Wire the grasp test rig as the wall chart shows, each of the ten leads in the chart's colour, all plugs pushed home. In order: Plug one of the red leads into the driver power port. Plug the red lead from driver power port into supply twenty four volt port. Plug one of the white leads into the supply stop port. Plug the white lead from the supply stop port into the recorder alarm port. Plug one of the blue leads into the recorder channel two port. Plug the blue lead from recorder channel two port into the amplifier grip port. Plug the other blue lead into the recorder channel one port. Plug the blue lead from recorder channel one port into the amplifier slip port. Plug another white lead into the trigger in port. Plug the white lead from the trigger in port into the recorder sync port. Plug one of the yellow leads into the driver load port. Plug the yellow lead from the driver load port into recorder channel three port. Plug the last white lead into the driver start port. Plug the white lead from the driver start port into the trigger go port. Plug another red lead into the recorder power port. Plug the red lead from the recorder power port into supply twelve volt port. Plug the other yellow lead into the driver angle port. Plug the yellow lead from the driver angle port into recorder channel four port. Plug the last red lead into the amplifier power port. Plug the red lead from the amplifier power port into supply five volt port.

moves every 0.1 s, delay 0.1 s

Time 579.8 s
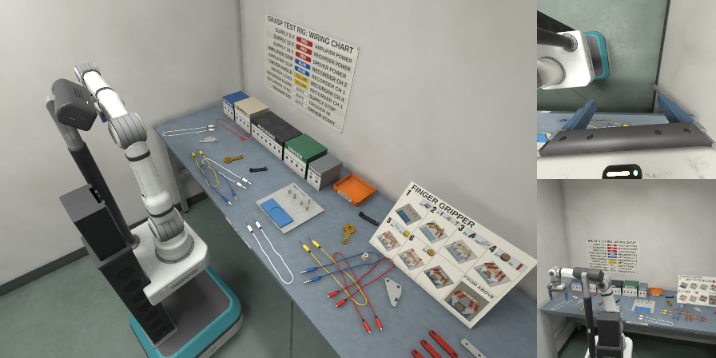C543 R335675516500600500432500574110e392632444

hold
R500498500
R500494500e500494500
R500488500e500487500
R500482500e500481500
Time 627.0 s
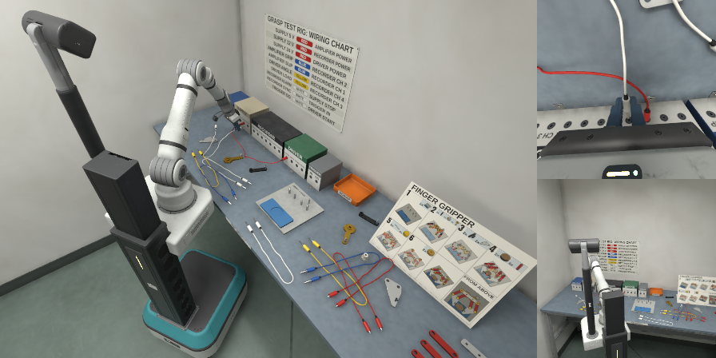C543 R462741612528594520442500581012e427623534

R508503505
R505501504
R505499504
R507499505
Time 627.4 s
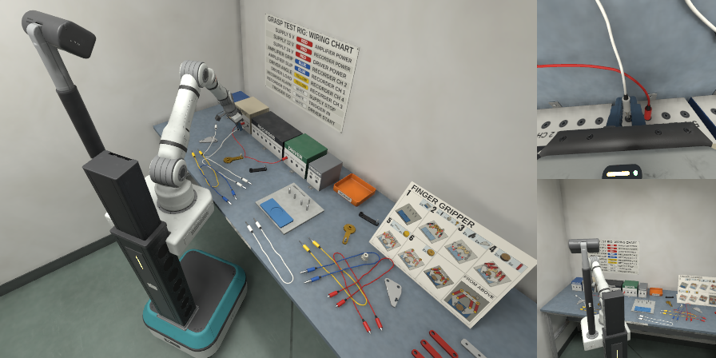C543 R465742614527594520442500581012e429625535

R509500507
R512499509
R513499509
R514499510
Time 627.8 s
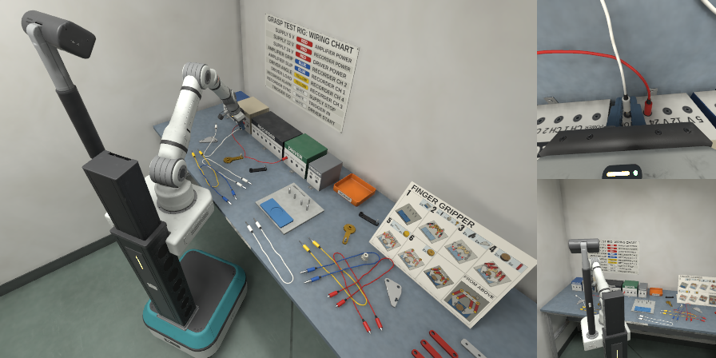C543 R468742617526595519442500581013e431627537

R514499509
R515499510
R513498509
hold
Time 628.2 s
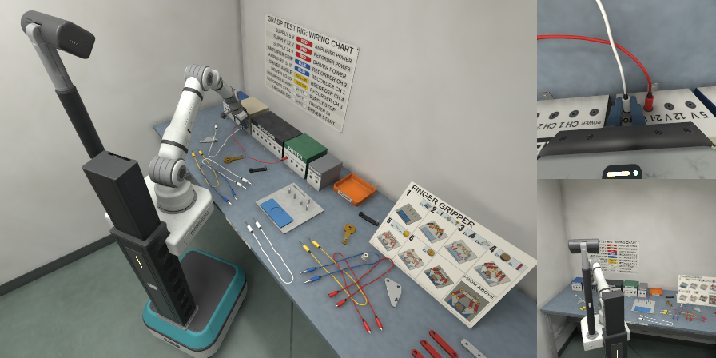C543 R471742619525595519442500581012e433630538

hold
R505498503
R502498501
R499498499
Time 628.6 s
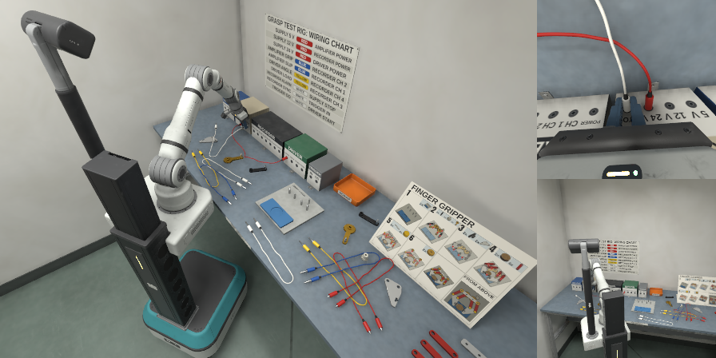C543 R471742619526595519442500581012e433630538

R498498498
hold
hold
R498498498500500500515
hold
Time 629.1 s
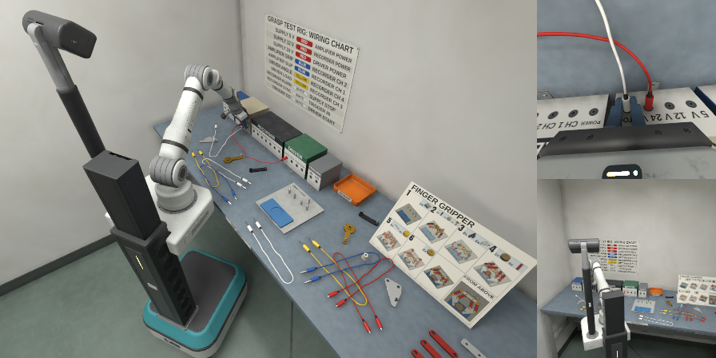C543 R472742619527594520442499581012e432629538

hold
hold
R500500500
hold
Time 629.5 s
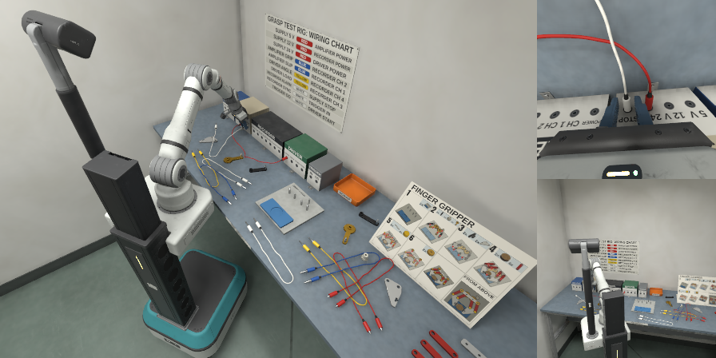C543 R471742619527594520442499581027e432629537

hold
hold
R493488497
R484476494500498500500
R471474498500491499500
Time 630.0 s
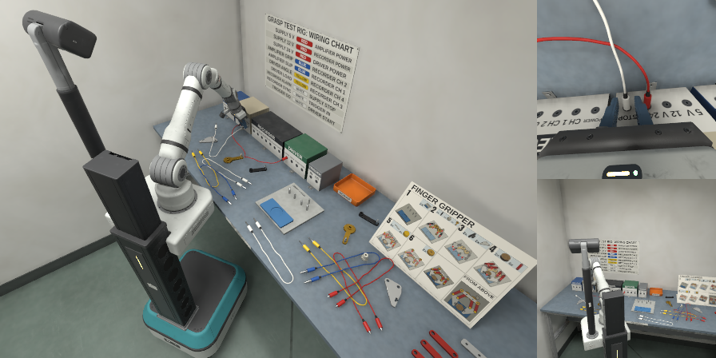C543 R469739618527594520441499581027e431628536

R462481506500484500500
R461490512500478500500
R464496513500474500500
R466500514500473500500
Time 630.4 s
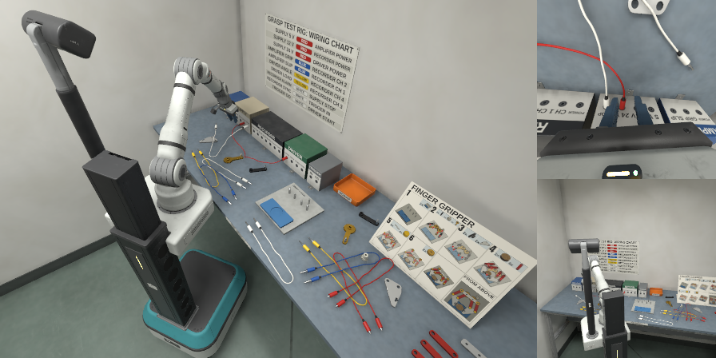C543 R453732621521594527422500562027e425621533

R467503516500473500500
R467505516500473500500
R468506515500473500500
R469507515500474500500
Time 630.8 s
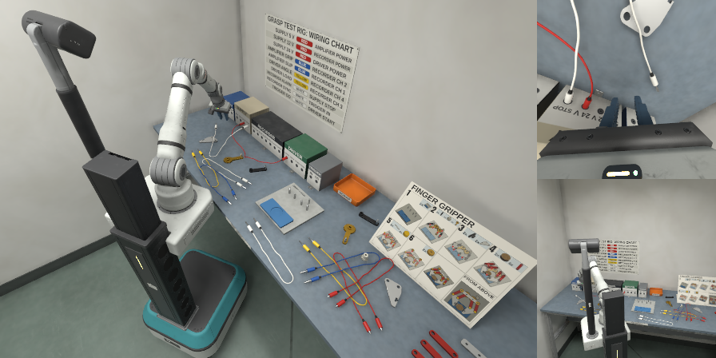C543 R440733627510594532405500531027e421622535

R471507515501477500500
R474508513501482500500
R478506511500488500500
R488503506500494500500
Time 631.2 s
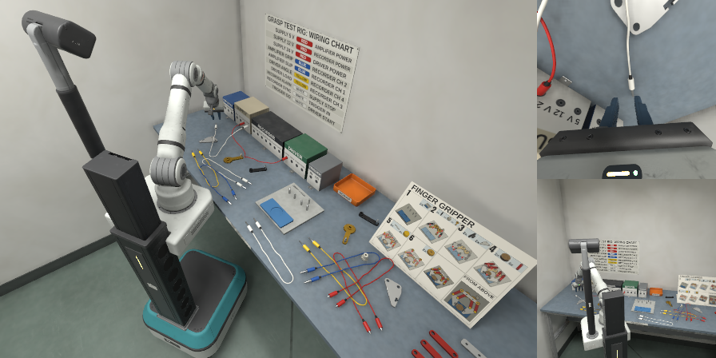C543 R426736634498594534400500495027e418626538

R496501502
hold
hold
hold
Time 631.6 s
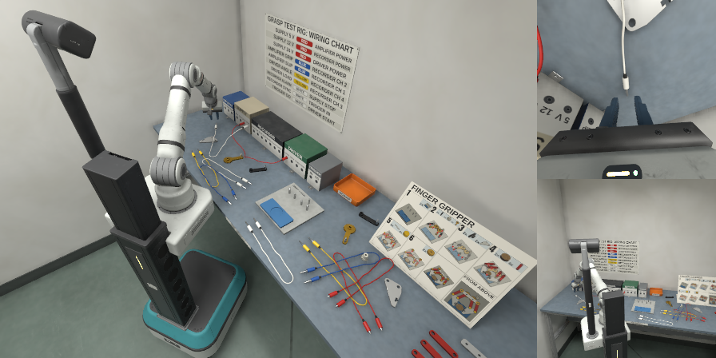C543 R424737636497594534400500491027e417628540

hold
R501512500
R501525500
R501530500499500500500
R500526500
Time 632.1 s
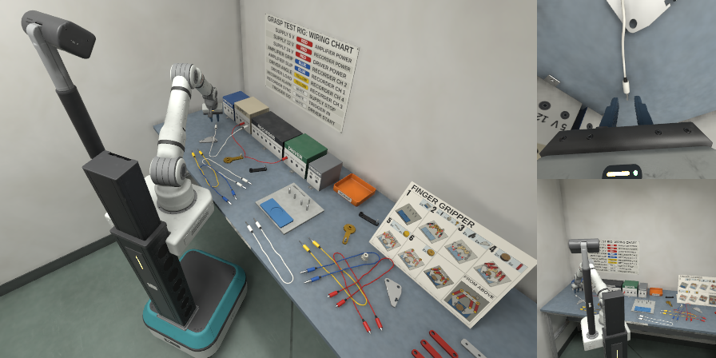C543 R425742636497594534400500492027e417631542

R500520499
R500514500
R500509500
R500505500
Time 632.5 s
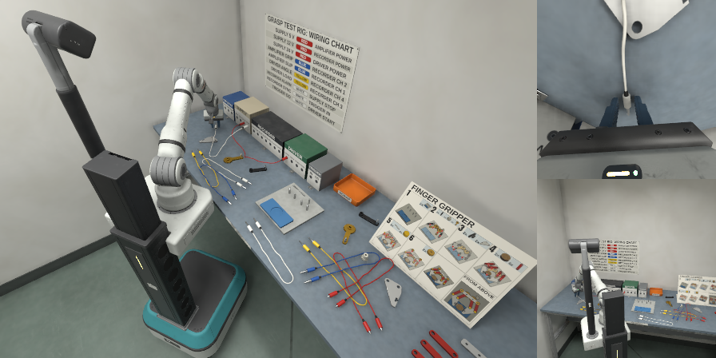C543 R425752636497594534400500491027e417636545

hold
hold
R500500499500500500472
hold
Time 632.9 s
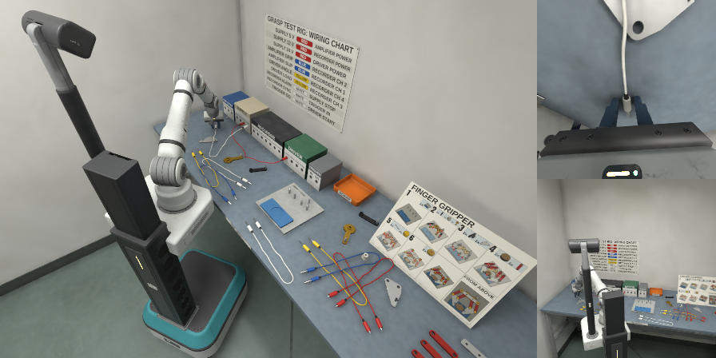C543 R425753636497594534400500492027e417637546

hold
hold
hold
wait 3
R502484499
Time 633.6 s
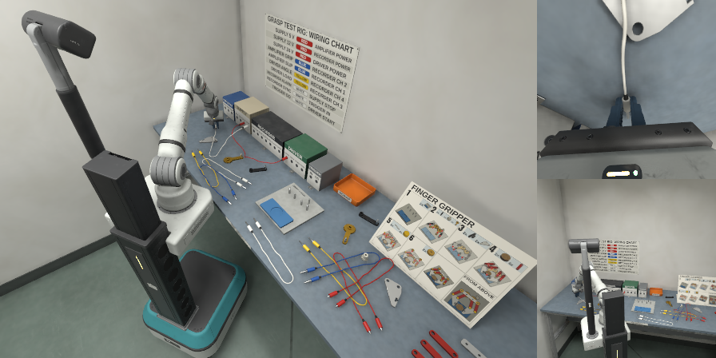C543 R425753635497594534400500492012e417637546

R505465497500502500500
R508449494500504500500
R510442493500506500500
R510439494500507500500
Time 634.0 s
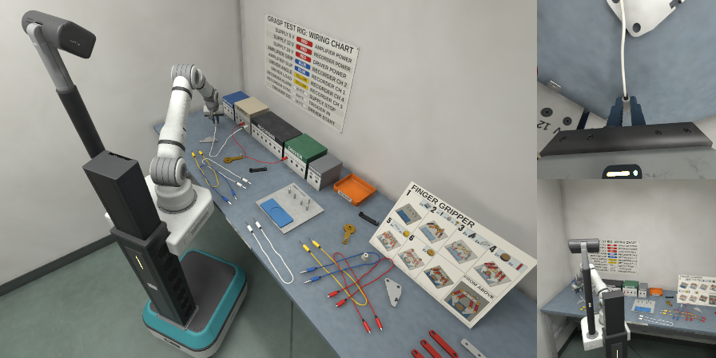C543 R427740634498594534400500494012e418629540

R510438494500508500500
R510437494500508500500
R510437493499508500500
R510437493499508500500
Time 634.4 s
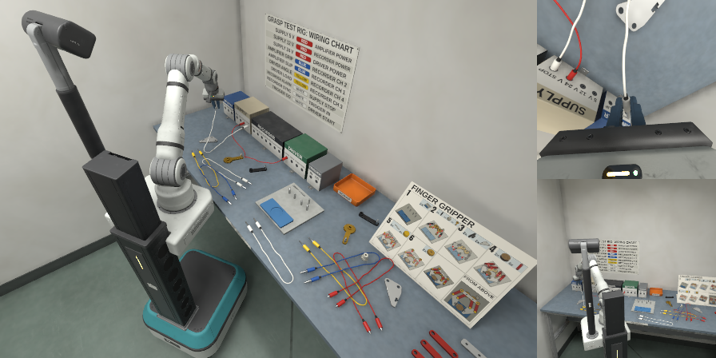C543 R431713631502594534400500506012e417615529

R510437494500508500500
R511437494500507500500
R512438492500508500500
R514439489500508500500
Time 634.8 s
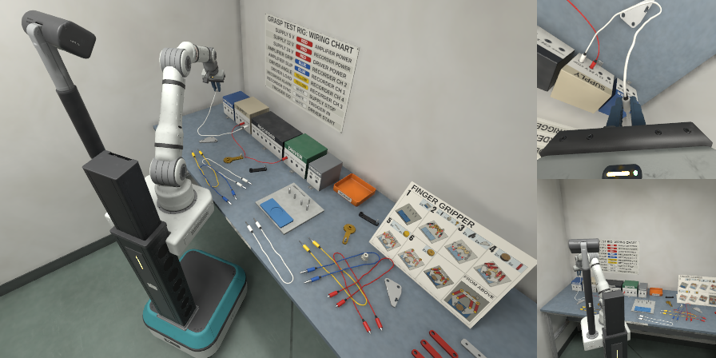C543 R436685628506594534402500518012e417607519

R515440485500508500500
R518443480500508500500
R522447475500508500500
R527455466500508500500
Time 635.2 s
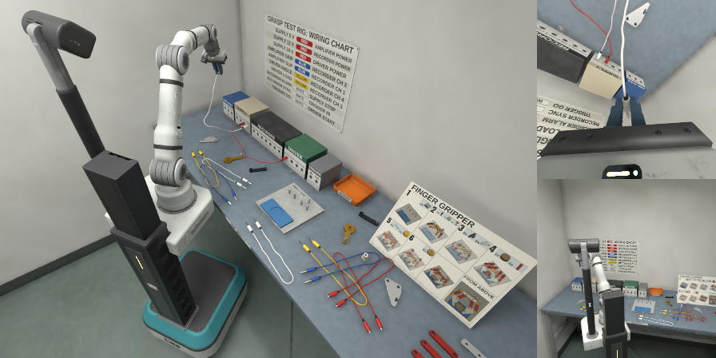C543 R441661623509594533404500528012e418601511

R530465458499508500500
R533480452499508500500
R535494449499508499500
R535509448499507499500
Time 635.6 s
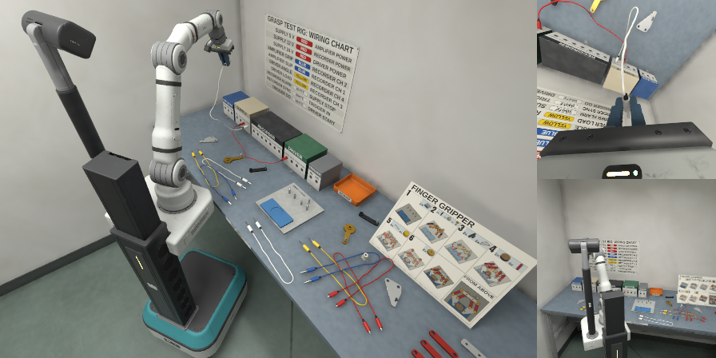C543 R455643604513594531409499541012e419595497

R534520450500507500500
R532531456500508500500
R531539461499508500500
R528546467499508500500
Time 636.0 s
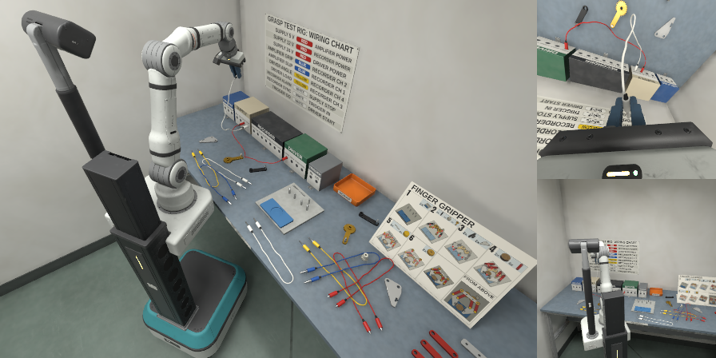C543 R468649585517594530413499550012e419590481

R526551472500508500500
R523554477500508499500
R521556482499508499500
R519559486499508500500
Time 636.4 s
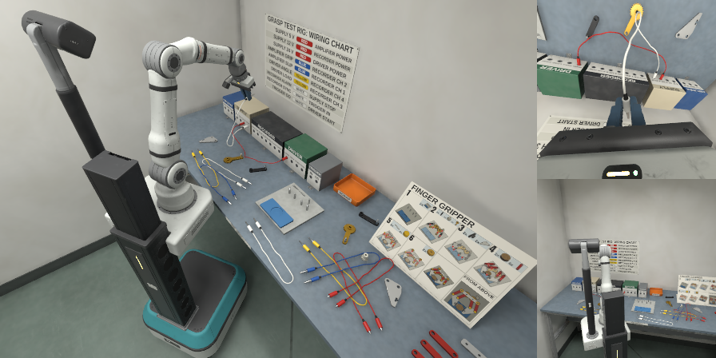C543 R481670571520594528420499560012e421589479

R518560488500508500500
R517560490501508500500
R516560491500508500500
R516560492500508500500
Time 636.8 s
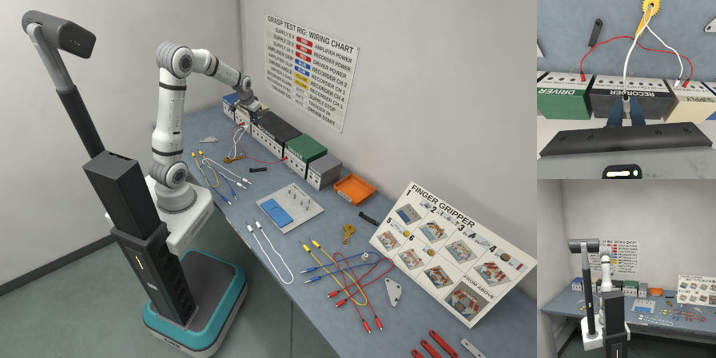C543 R490700564524594524429500570012e429593488

R515560492500507500500
R515557492500507499500
R513553493500507499500
R510543494500505500500
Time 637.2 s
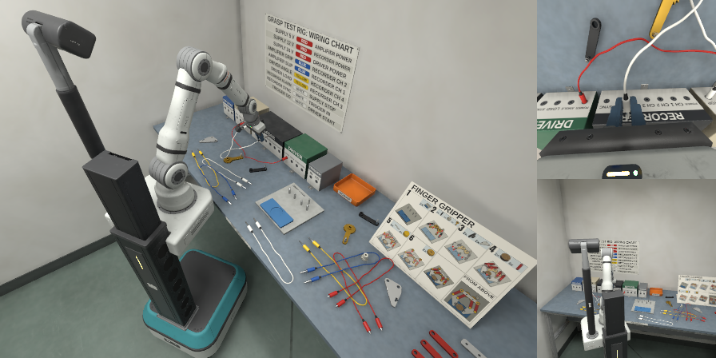C543 R497726561526594521438500578012e441602500

R508532496
R505516498
hold
hold
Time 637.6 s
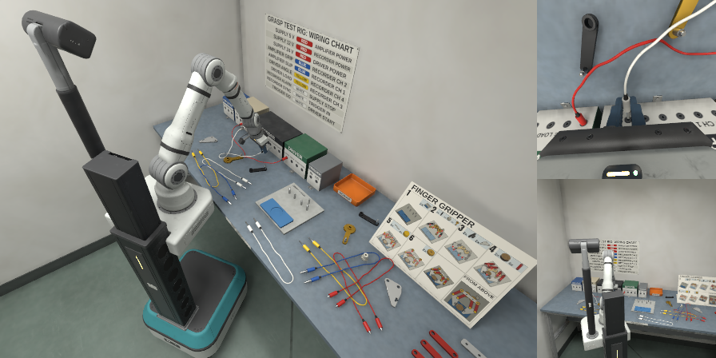C543 R501741559527594520441500581012e449609507

hold
R500501500
hold
hold
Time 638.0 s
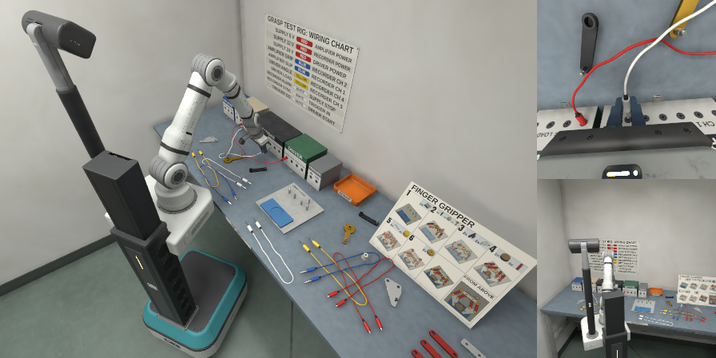C543 R501741559528594520441500581012e449609507

hold
R504502502500501500500
R508505504500502500500
R508505504
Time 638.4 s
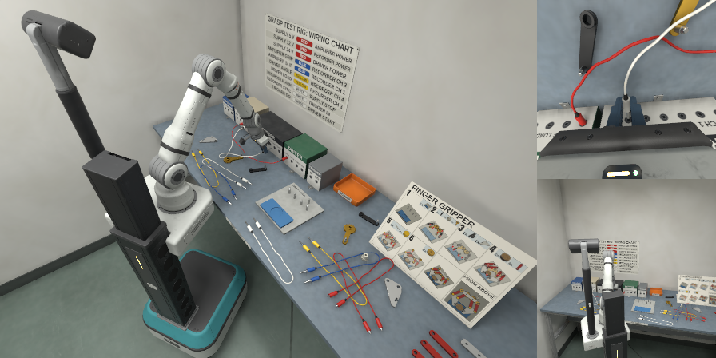C543 R502742559528594519442500582012e450610508

R506501504
R505499504
R506499504
R509500507
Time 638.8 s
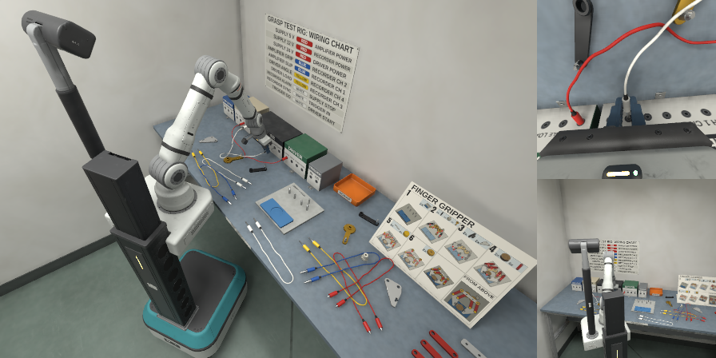C543 R504742561528594519443500582012e451611509

R512500508
R513500509
R514500509
R513500508
